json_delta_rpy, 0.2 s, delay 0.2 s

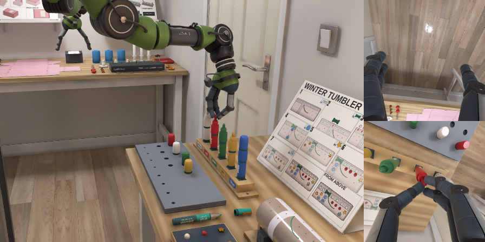R 601 -143 141, -12 15 -98, -36 91 18, 0, tips 0 -8 145, 12 9 147, -12 4 145. L 253 741 238, 0 0 -100, -100 0 0, 126, tips 0 75 145, 12 -74 147, -12 -74 147. Base. Camera 72 -1178 519, 34 88 -33, 93 -36 2

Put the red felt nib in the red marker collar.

{"right": {"position": {"x": 0.0, "y": -0.1, "z": -2.6}, "thumb": {"thumb_x": 0.0, "thumb_y": 8.9, "thumb_z": -5.4}, "index": {"index_x": 0.0, "index_y": -6.3, "index_z": -4.2}, "middle": {"middle_x": 0.0, "middle_y": -6.1, "middle_z": -3.0}}}
